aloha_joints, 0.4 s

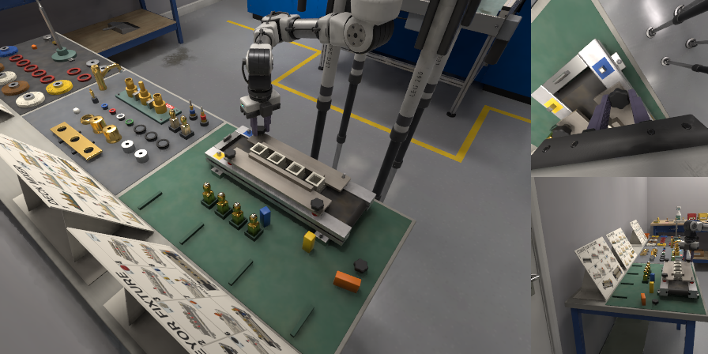R joints 102 76 -92 138 79 -99 148, 511 -170 101, 0 0 -100, -92 39 0, 32. Torso joints 685. Base. Camera 1120 323 715, -54 -42 -73, -61 79 0
[1.784, 1.319, -1.604, 2.411, 1.379, -1.735, 2.590, 0.29, 0.685, 0.000, 0.000, 0.000]

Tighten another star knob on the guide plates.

[1.783, 1.311, -1.603, 2.406, 1.374, -1.740, 2.701, 0.00, 0.685, 0.000, 0.000, 0.000]
